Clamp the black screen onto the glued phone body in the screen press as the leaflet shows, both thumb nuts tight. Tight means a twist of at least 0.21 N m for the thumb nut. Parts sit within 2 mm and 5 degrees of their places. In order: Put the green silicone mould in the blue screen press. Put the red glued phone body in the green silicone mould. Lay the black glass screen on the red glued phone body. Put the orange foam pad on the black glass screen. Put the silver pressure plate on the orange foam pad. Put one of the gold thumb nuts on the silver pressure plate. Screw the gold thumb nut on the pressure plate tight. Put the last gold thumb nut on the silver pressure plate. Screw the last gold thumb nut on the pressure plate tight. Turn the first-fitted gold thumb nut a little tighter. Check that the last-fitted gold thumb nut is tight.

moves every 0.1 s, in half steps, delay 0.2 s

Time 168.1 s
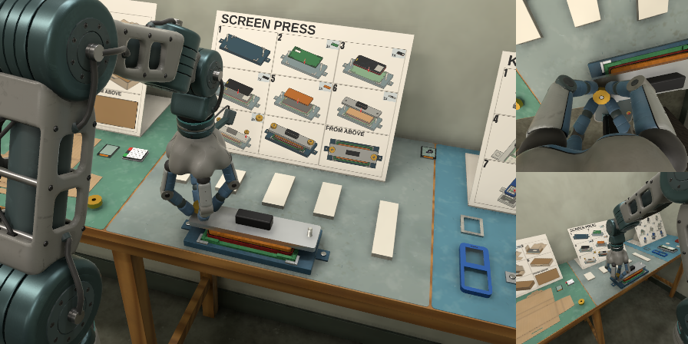C537 R478648420500600500522500402024t500477656i521500656m500520656r478500656e452549362

Rt500502499i496500498m500495498r505500498
R502498500500500500500t500499500i501500500m500499500r501500500
Rt500498500i502500500m500502500r498500500
Rt500496500i504500500m500504500r496500500
Rt500496500i505500500m500505499r496500499
Rt500497500i504500500
R498500500i503500500m500504500r497500500
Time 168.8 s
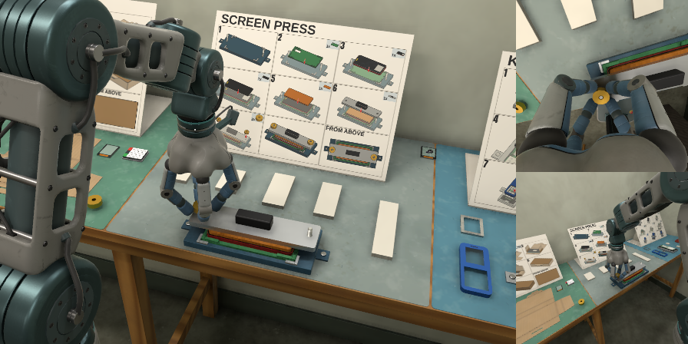C537 R478648420500600500521500402030t500474656i524500656m500523656r475500657e452549362

Rt500498501i503500501m500504501
Ri503500501r497500501
Rt500498501m500503501
Ri502500501
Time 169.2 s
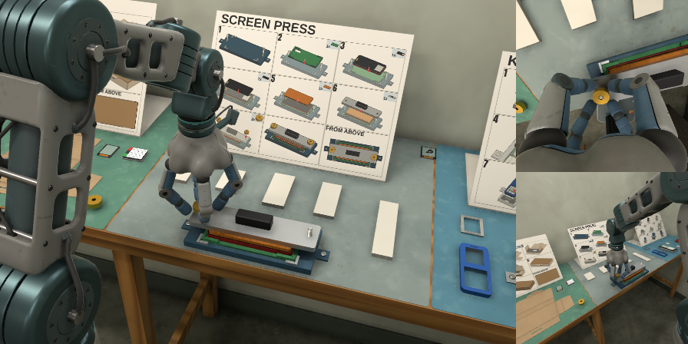C537 R478648420500600500521500402039t500471657i529500657m500529657r471500657e452549362

Rt500499500
hold
R500500500500476500500
R500500500500432500500
R500500500500402500500
R500500500500394500500
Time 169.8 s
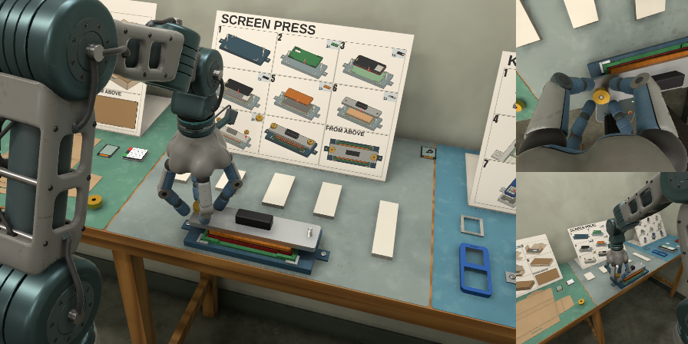C537 R478648420500600500534500406041t500470657i530500658m500530657r470500657e453549362

R500498500500392500500e504498499
R500498500500392500500
R500500498500392500500
R502502498500392500500
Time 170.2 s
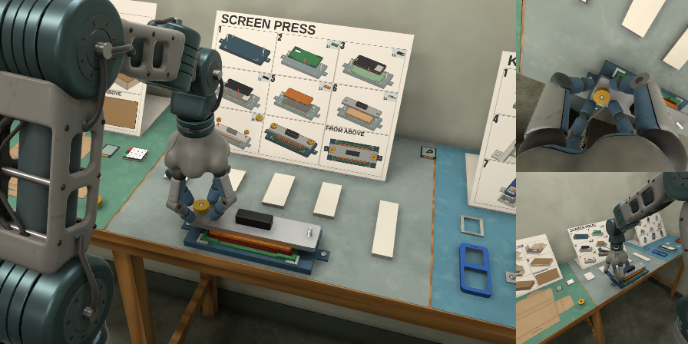C537 R478648421500600500591500459041t500470657i530500658m500530657r470500657e454548361

R500500500500392502500
R500500500498394500500
R500500500500394500500
R500500502500392500500
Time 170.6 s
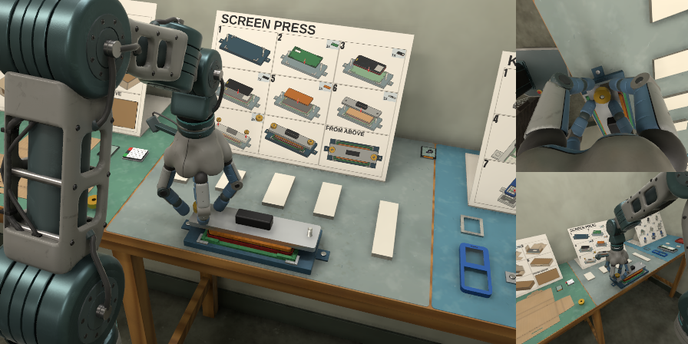C537 R478648421500600500593500537041t500470657i530500658m500530657r470500657e457548361

R500500500500392500500
R500500500500392500500
R500500500500392500500
R500500500500392500500
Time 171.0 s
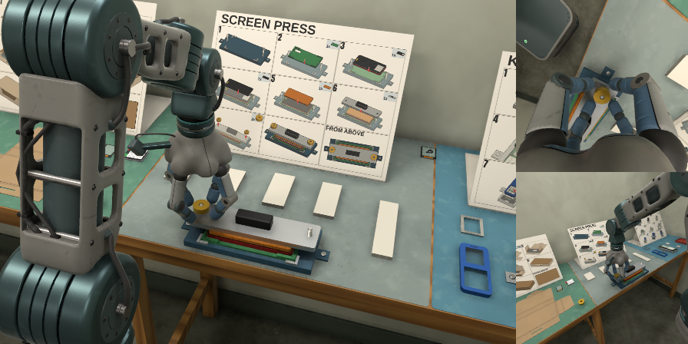C537 R477648421500600500528500596041t500470657i530500658m500530657r470500657e461547360

R500500498498394500500
R500500498498394500500
R500500500500392500500
R500500500500392500500
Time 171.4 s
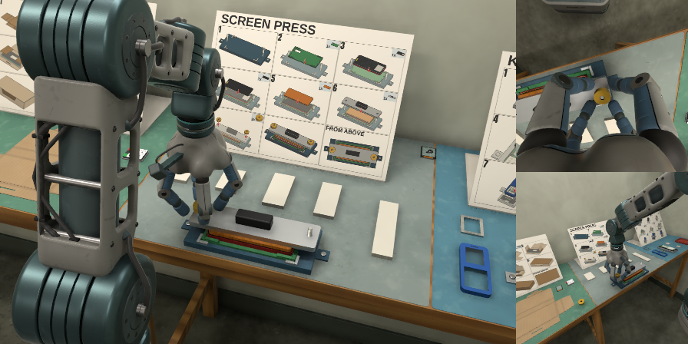C537 R477648420500600500451500587041t500470657i530500658m500530657r470500657e464547359

R500500500500392500500
R500500502500392500500
R500498500500392500500
R500498500500392500500
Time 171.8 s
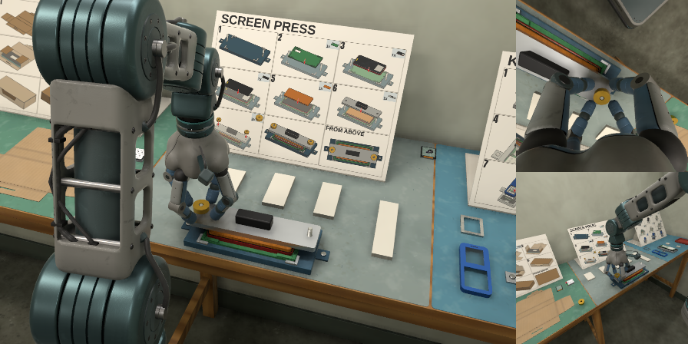C537 R477648420500600500406500534041t500470657i530500658m500530657r470500657e467548359

R500500500500392500500
R500500500500394500500
R500500500500418500500
R500500500500460500500
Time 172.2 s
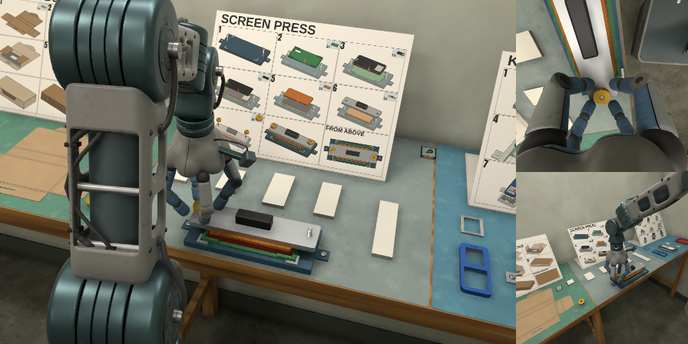C537 R477648421500600500411500455041t500470657i530500658m500530657r470500657e471548358

hold
hold
R500500498500500502500t500506500i494500500m500495500r505500500
Rt500502500i498500499m500499500r501500500
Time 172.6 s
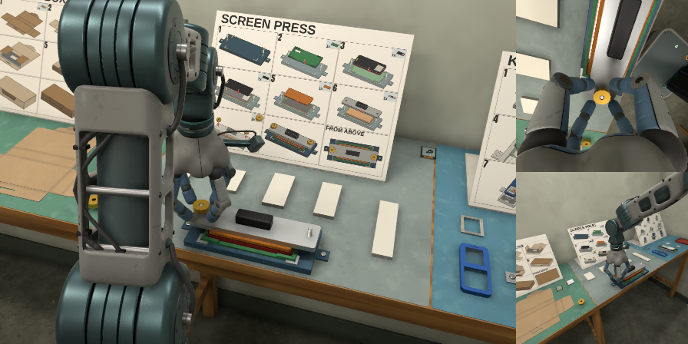C537 R477648421500600500426500433041t500470657i530500658m500530657r470500657e471548358

R502500500500500500500t500504498i493500497m500494498r507500498
Rt500505500i495500500m500496500r505500500
Rt500504501i497500501m500497501
Ri498500501m500498501
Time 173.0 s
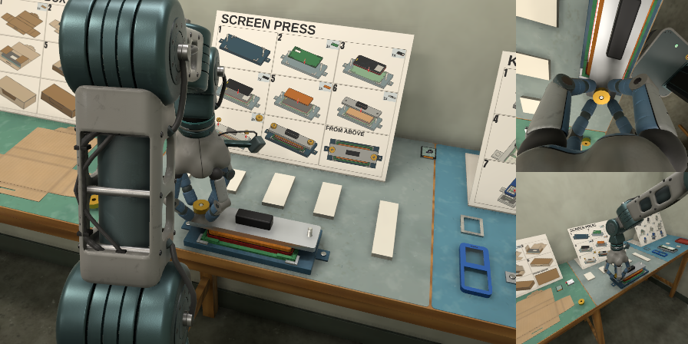C537 R478648420500600500426500432033t500474656i525500656m500526656r474500657e471548358

Rt500504501i496500501m500497501r504500501
Rt500503500m500495500r504500500
Rt500502499i497500499m500497499r503500499
Rt500505497i493500496m500494497r507500496
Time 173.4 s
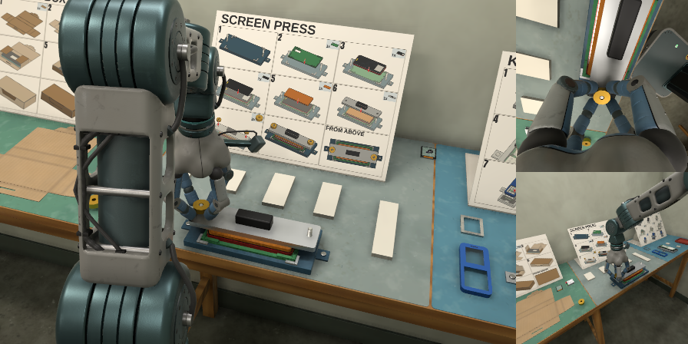C537 R478648421500600500426500432026t500478658i522500658m500523658r477500658e471548358

Rt500507496i490500494m500491495r510500494
Rt500507496i489500494m500490495r511500494
Rt500507497r511500495
hold
hold
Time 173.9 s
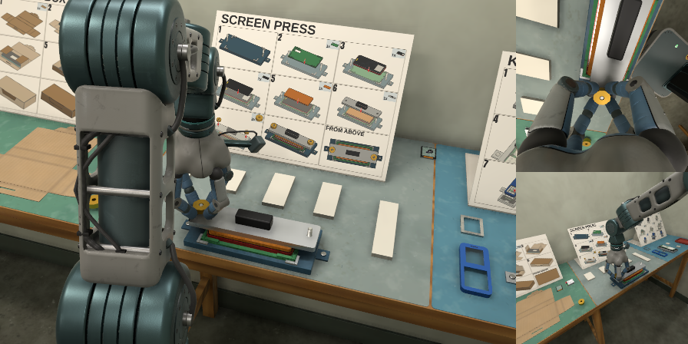C537 R478648421500600500426500432023t500479657i520500657m500521657r479500657e471548358

hold
R500500500
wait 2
R500500498500546500500
R500500498500590500500t500505497i492500496m500493496r509500496
R500500498500606500500t500506497m500492496r510500496e479496503
R500500500500608500500t500507497i490500495m500491496r511500495
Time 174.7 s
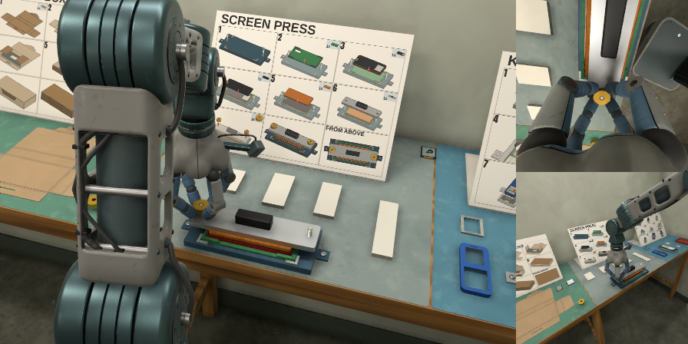C537 R478649421500600500405500469023t500479657i520500656m500521656r479500657e470548358

R500500500500608500500
R500500500500608500500
R500500500500608500500
R500500500498608500500
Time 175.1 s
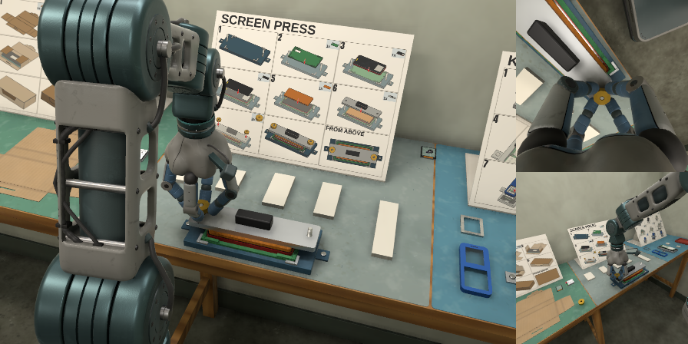C537 R478649420500600500407500538023t500480657i520500656m500522656r479500657e466547359

R500500500498608500500
R500500500500608500500
R500498500500608500500
R500498500500608500500
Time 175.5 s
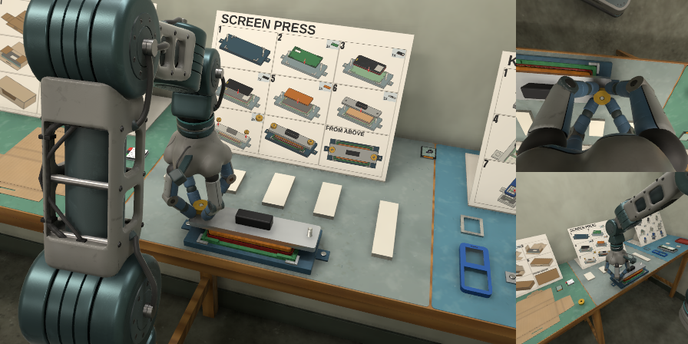C537 R477649421500600500463500593023t500480657i521500656m500521656r479500657e463547360

R500500500500608500500
R502500500500608500500
R502498500500608500500
R502498500500608500500
